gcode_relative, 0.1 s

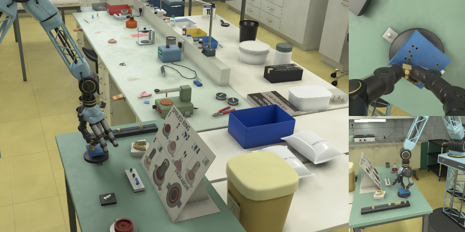R 586 -37 930, -1 -2 -100, 33 -94 1, 9, tips 0 -17 176, 30 110 169, 0 15 179, -30 105 171. Camera -192 -1585 1974, 55 69 -47, 79 -61 3

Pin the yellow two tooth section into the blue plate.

G91 G1 X0.0 Y0.6 Z-1.4 A0.0 B0.0 C0.0 S0.0
